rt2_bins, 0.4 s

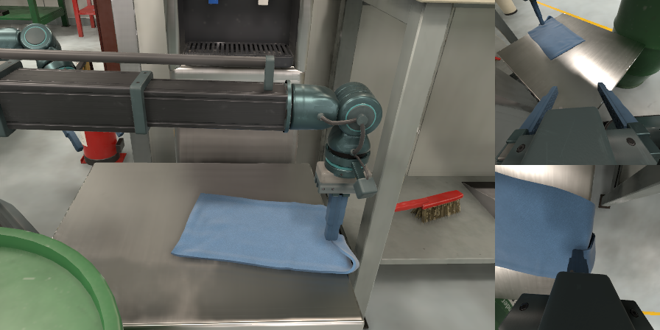R 558 -733 450, 0 0 -100, 71 -71 -1, 0. L 381 -275 536, 0 -76 -65, -100 0 0, 80. Camera 56 -971 909, 64 57 -52, 68 -74 3

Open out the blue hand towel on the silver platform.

0 127 132 128 128 128 128 252 128 128 128 128 128 128 0
